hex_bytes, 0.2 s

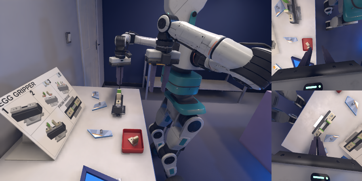R -83 340 821, -1 100 0, -84 -1 -54, 4. L 115 240 538, -1 100 0, 98 0 18, 44. Base. Camera 517, 3 43 90, 100 -8 0

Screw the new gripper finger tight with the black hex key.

8027E68008177FCD2BFFF800800800800800800A81800800800
